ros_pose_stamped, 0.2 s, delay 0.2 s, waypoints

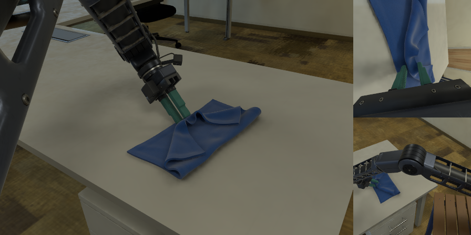R 359 715 37, 44 -57 -69, 42 -55 72, 28. Camera 262 68 441, 11 84 -53, 99 -16 -4
pose: {position: {x: 0.3586, y: 0.7154, z: 0.0370}, orientation: {x: 0.871, y: 0.297, z: 0.126, w: 0.370}}
gripper: {position: 0.0283}

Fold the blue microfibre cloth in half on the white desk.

pose: {position: {x: 0.3454, y: 0.7276, z: 0.0570}, orientation: {x: 0.872, y: 0.297, z: 0.125, w: 0.369}}
